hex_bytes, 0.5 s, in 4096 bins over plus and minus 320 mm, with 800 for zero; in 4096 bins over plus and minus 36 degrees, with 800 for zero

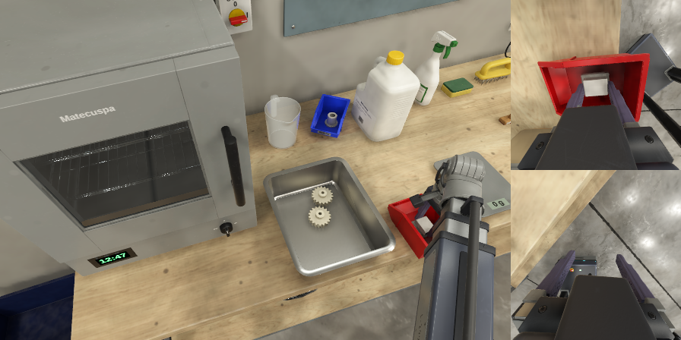R 890 811 411, 0 100 0, 84 0 -55, 80. L 421 811 435, 0 100 0, 32 0 -95, 43. Camera 856, -4 78 62, 100 6 0

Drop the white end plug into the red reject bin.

8008008008008008000007FA7FF800800800800406
